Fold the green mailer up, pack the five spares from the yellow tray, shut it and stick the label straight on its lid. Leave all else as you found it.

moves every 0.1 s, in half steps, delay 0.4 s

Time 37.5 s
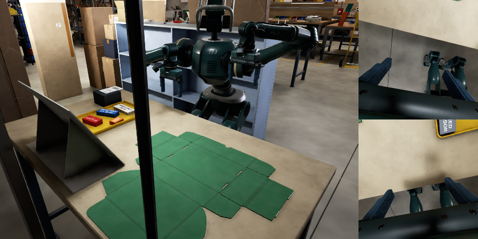C526 R491609542500600500427500569110e450576601 L570583507499600501427499568110e641540528

hold
R500496500 L500496500
R500484500e500484500 L500484500e500484500
R500470500e500468500 L500470500e500468500
R500456500e500458500 L500456500e500458500
R500450500e501454499 L500450500e499454501
R500450500e501452499 L500450500e499454501
R500458500e500458500 L500458500e500458500
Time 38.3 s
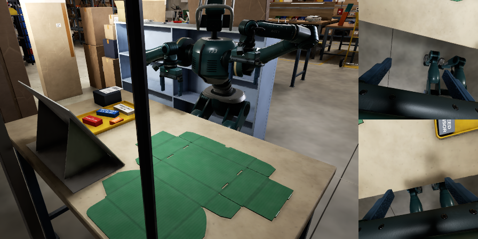C526 R491604542500600500427500569110e450572601 L570578507499600500427499568110e641536528

R500458500e500458500 L500458500e500458500
R500458500e500458500 L500458500e500458500
R500458500e500458500 L500458500e500458500
R500460500e500460500 L500460500e500458500
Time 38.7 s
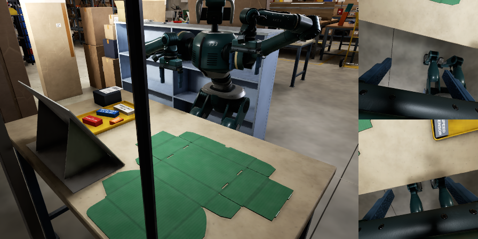C526 R491594542500600500427500569110e450562600 L570569507499600500427499568110e641526528

R500462500e500460500 L500462500e500460500
R500466500e499464501 L500468500e501464499
R500480500e499474501 L500480500e502474496
R500494500
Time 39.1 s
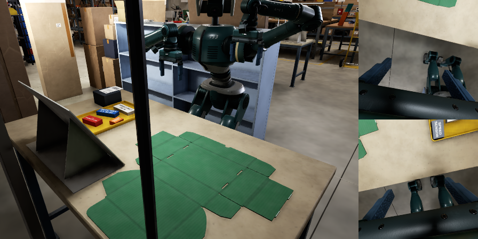C526 R491585542500600500427500569110e450553600 L570559507499600501427499568110e641517528

hold
hold
hold
hold
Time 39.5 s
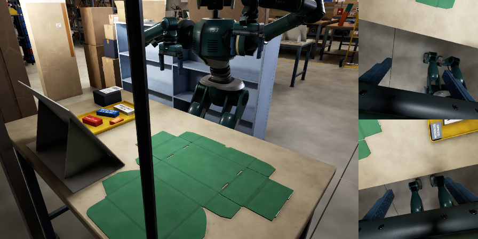C526 R491581542500600500427500569110e450547601 L570555507499600501427499568110e642511528

hold
B500502500
B501506500
B502509500
B502512500
B502515500
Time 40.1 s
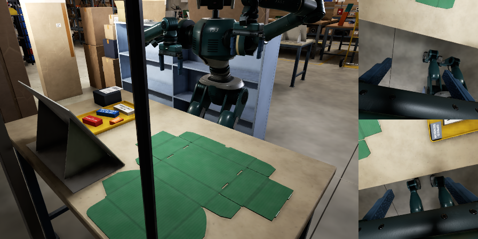C526 R491580542500600500427500569110e450548600 L570555507499600501427499568110e642512527

B502518500
B503522501
B504524501
B504526500
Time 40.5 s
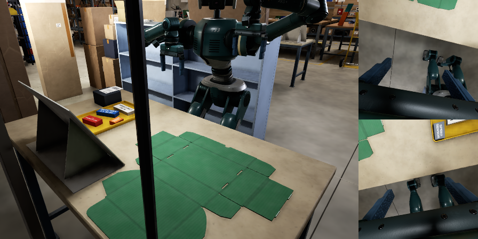C526 R494580538500600500427500569110e453548596 L573555503499600500427499568110e645512523

B504528500
B504531500
B505532500
B505534501
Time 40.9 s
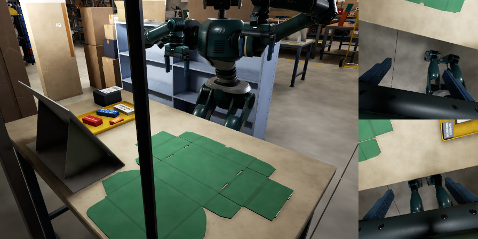C526 R501580530500600500427500569110e459548588 L580555494499600501427499568110e651512515

B505536501
B506537500
B506538500
B506538501
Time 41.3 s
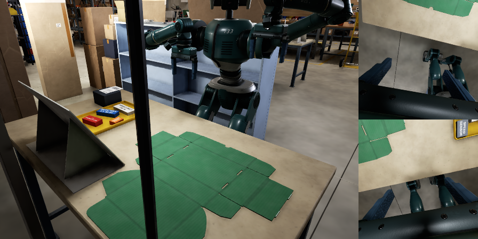C526 R510580519500600500427500569110e468548577 L589555483499600500427499568110e661512504

B505538501
B506539500
B506539500
B506538500
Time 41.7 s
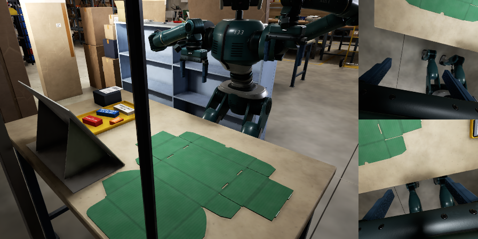C526 R519580507500600500427500569110e479548563 L598555472499600501427499568110e671512491

B505538501
B505537501
B505535500
B505533500
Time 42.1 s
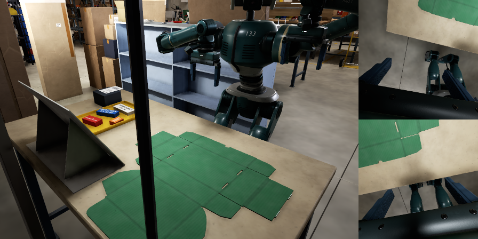C526 R532580492500600501427500568110e490548550 L611555457499600501427499568110e682512478

B505531501
B505530501
B504528500
B503525500
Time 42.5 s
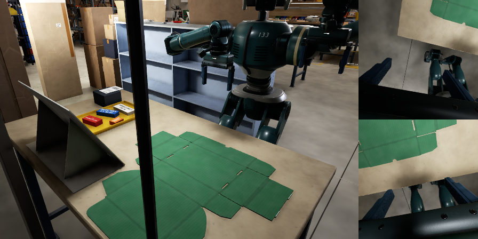C526 R541580481500600501427500568110e500548537 L620555446499600501427499568110e692512466

B503522500
B503520500
B503517500
B502513500
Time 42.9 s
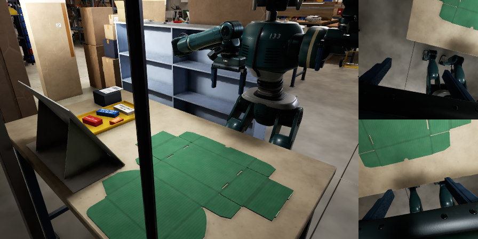C526 R549580470500600501427500568110e508548528 L628555435499600501426499568110e700512456

B502510500
B501508500
hold
hold
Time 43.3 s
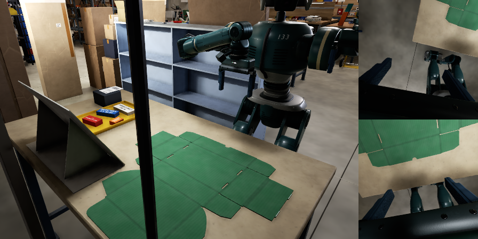C526 R555580463500600501427500568110e512548522 L634555428499600501426499568110e705512450

hold
hold
hold
hold
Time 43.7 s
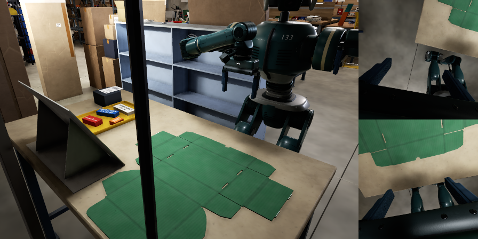C526 R556580462500600501427500568110e514548520 L635555427499600501426499568110e706512448

L499500499
L497502494500502503500
L496502490497504506500
L493504484495508510500e504510499
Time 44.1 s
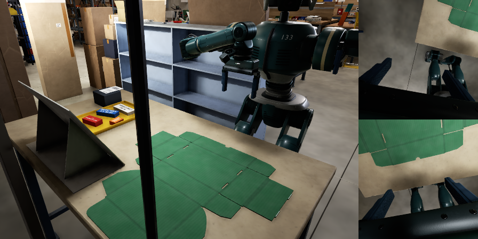C526 R556580462500600500427500568110e514548520 L635555427499600501426499568110e706512449

L488506478495512513500e506512497
L484508471494514514500e507516496
L483508464491516517500e509522495
L480508458488518519500e510528493
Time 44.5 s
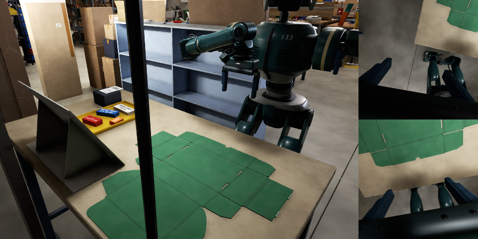C526 R556580462500600500427500568110e514548520 L634555426496600499428498569110e707513448

L477508453484522521500e512532492
L475510444479524522500e510536490
L472510438475526523500e510540490
L471508437472528523500e509544489
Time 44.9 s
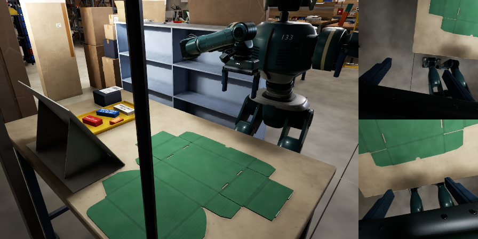C526 R556580462500600500427500568110e514548520 L631557419484599495437494577110e709518447

L470508433468530522500e507548488
L468506425463532521500e503550486
L467506421456532520500e503558486
L466504414448532518500e499560484
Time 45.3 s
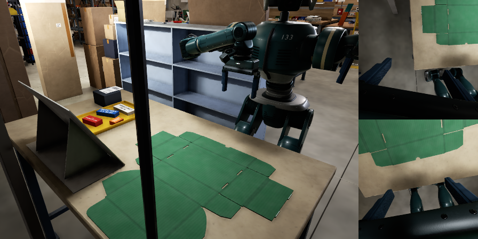C526 R556580462500600500427500568110e514548520 L624559404463591482457500590110e711526445

L465502410442532514500e491558481
L463500405433532508500e489564483
L464498403422530502500
L465494404417526496500e478560479
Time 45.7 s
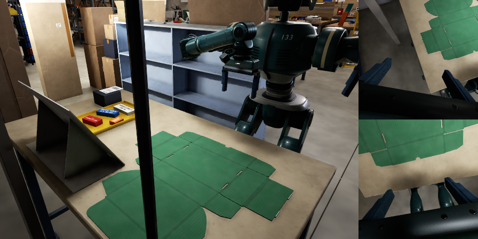C526 R556580462500600500427500568110e514547520 L618560390446578469475521595110e711538441

L465490413415520489500e474540481
L466482425416518483500e471538481
L464482438416516477500e469538482
L462482448415514473500e467534482
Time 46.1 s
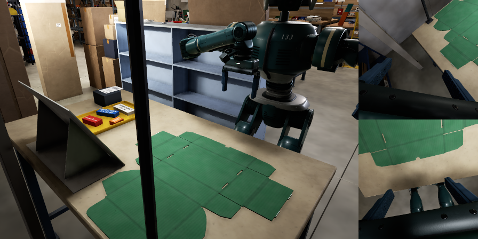C526 R556581462500600500427500568110e514548520 L609560366432549445497573569110e707553437

L454480463416512472500e462530480
L446480477415514468500e464524482
L437482494416516463500e461522482
L428488508416518461500e457518480
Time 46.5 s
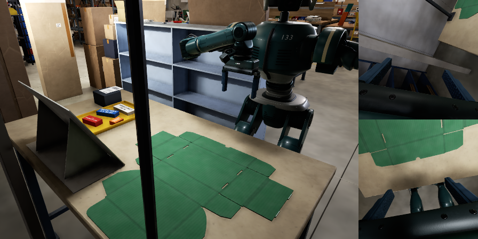C526 R556580462500600500427500568110e514547520 L601556352429520432517598511110e700561432

L419496524415520459500
L411502540414524458500
L408512551415526456500
L406524561414528455500
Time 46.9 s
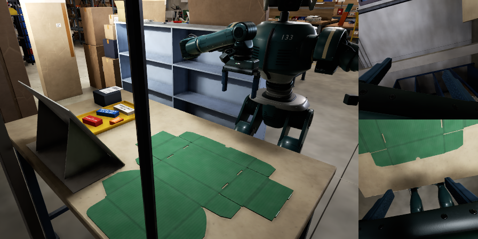C526 R556580462500600500427500568110e514548520 L589553350424498435536582455110e691566428

L407536568414532455500
L411548572414534455500e447500484
L417560575415536453500e449498487
L430570571418536454500e449494487
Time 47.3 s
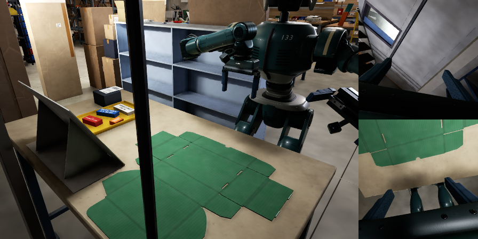C526 R556580462500600500427500568110e514548520 L569554360411488456541521411110e680568424

L440578565418538454500
L454584557421538454500
L466586546424538454500
L481584532429538454500
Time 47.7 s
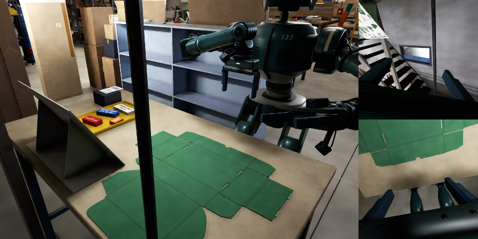C526 R556580462500600500427500568110e514548520 L549568378401505490506443418110e669567421

L492582521431538452500
L501576507435536454500
L510566496439534456500
L517558486445532456500
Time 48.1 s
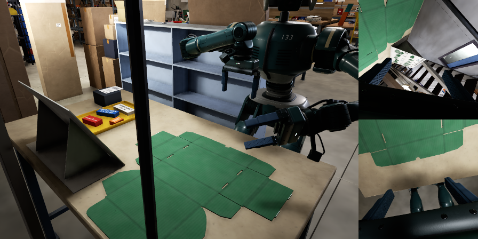C526 R556580462500600500427500568110e514548520 L541587388408539506462414467110e659563419

L523548475449530457500
L526538470452528460500e470486500
L527528467456524462500e474486502
L528518466462520465500e473484501
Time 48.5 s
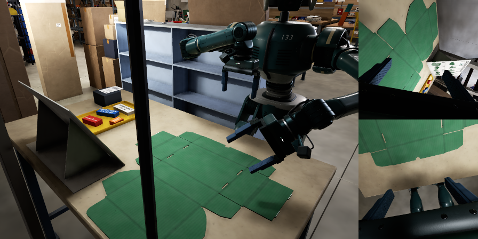C526 R556580462500600500427500568110e514548520 L543601388425566504435426515110e651558418

L525510465466518466500
L525506465470514471500
L521500470474512475500
L519498474478510479500
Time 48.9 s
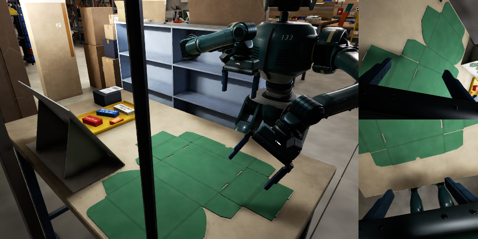C526 R556580462500600500427500568110e514547520 L549609380450586488424463554110e645554418

L515496481484508482500
L512496483488506487500
L507496488492502491500
hold
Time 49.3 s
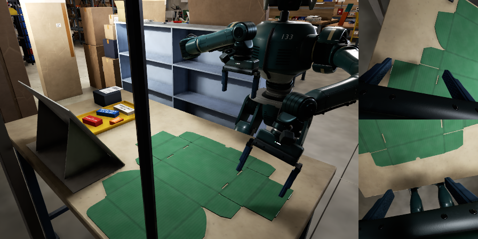C526 R556580462500600500427500568110e514547520 L554609374464590476425488565110e641551418

hold
R487504501499512501500e491492511 L500502500
R469512502497528503500e481478523 L499506499
R443520504494550503500e469470540 L497508497
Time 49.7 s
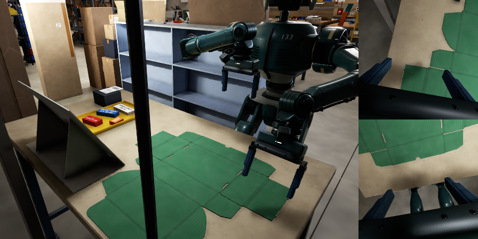C526 R556580462500600500427500568110e514547520 L556609370471591469427500569110e640550419

R421526503490570504490e463482551 L494512497499502501490
R406532505487582504500e463502554 L494514497
R405534504487584504487e469516549 L496514496500500500485
R404534503486586502500e472522549 L495512494
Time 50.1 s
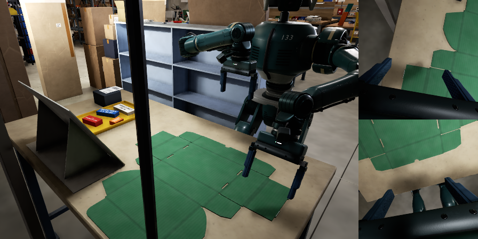C526 R549583462498600498443500582110e510543525 L556610370471591469427500568110e639550419

R402536501483586499492 L495514494500500500492
R402538498480586499500 L496514496
R404540497482586498492 L496516496499500501493
R407538494480584497500 L495514494
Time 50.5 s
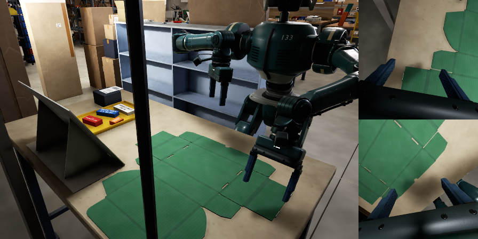C526 R531589463493599492495507600092e503546536 L555612369471591469427500569092e638552419

R405540493479584495492 L495514494500500500492
R407540491475584494500 L496514496
R410542489473582492493 L496514496500500500492
R409544484473584492500 L496514496
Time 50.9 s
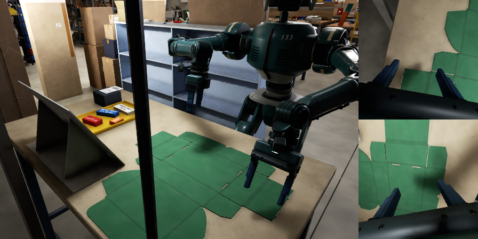C526 R509598463487598486556519580076e499551544 L554616368470590469428500569077e636554420

R407544483473582489492 L495514494499500501492
R410546480471582486500 L495514494
R413546480468580486492 L496514496500500500492
R414546479468578486500 L494514497
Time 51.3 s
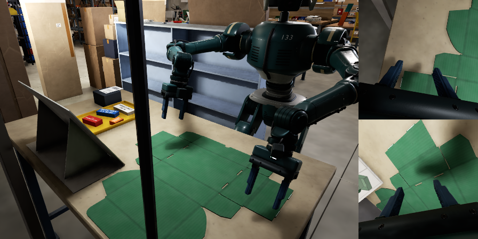C526 R489607461480596478593525526061e498558548 L553619367470590469428500569061e633556421

R420540479471570486490 L496512496500500500491
R441530484478552491500 L497508497
R465520489485534492500 L499506499
R486508494492516497500 L499502499
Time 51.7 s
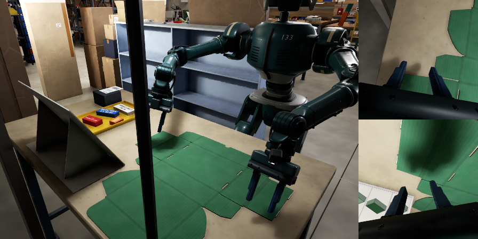C526 R467618456473592471589512455045e501565545 L552622366470590469428500569045e631558422

hold
L500500500
R501500499
hold
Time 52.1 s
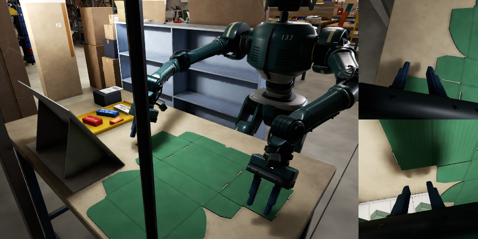C526 R457623454470590468573500431036e503567541 L551623365470590469428500569036e630559422

R500508497 L503508500
R499516499 L503516500
R500528500 L504528502
R500536500 L504536504499498501500
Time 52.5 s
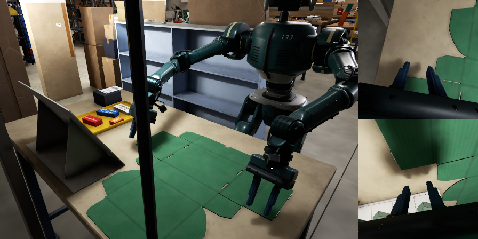C526 R457623454470590468573500431036e503567541 L551624365470590469428500569036e630559422

R501538501 L504536504
R503530503 L506532503
R503522503 L503522503
R503516503 L503514503
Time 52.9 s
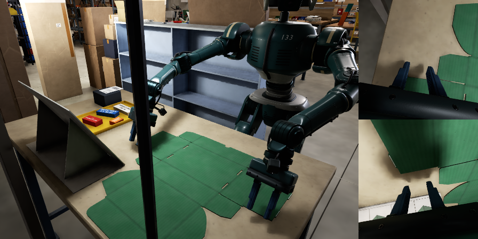C526 R458630454470590468573500431036e504570539 L552630366470590468427500569036e630561423

L501514501
hold
hold
R503508503 L504512504
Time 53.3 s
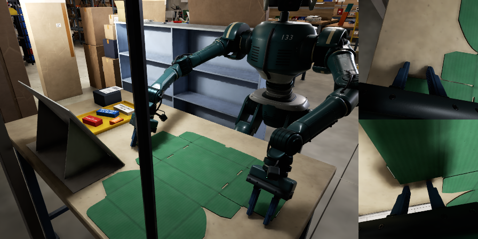C526 R458633454469590468573500431036e505572540 L552633366469589467427500568036e630563423

R507508507 L507512507503500497500
R514506515503500497500 L514508515504500496500
R521506522506502495500 L520506525506500495500
R529506531510500490500 L529506533509500492500
R534506539512500489500 L534506539513502488500
